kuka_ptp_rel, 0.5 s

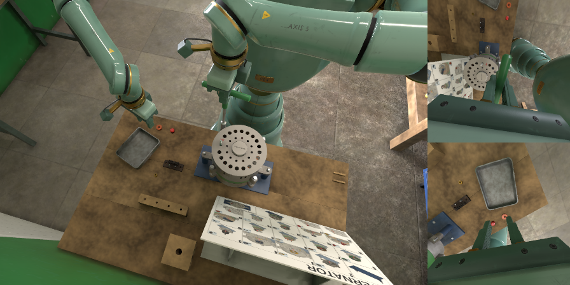R joints 99 69 -122 120 -125 76 -128, 367 -334 891, -1 0 -100, -33 -94 0, 33. L joints 114 -2 -95 99 137 -98 32, 340 -85 1094, 0 0 -100, -99 11 0, 14. Torso joints 358. Base. Camera 675 -20 1574, -40 -11 -91, -28 96 0

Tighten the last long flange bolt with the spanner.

R: PTP_REL {A1 -0.01, A2 -0.01, A3 0.00, A4 -0.06, A5 0.04, A6 -0.02, A7 -0.05}
L: PTP_REL {A1 -10.91, A2 -0.07, A3 9.68, A4 -0.10, A5 -1.35, A6 -15.70, A7 -49.26}
L: GRIP(0.0)
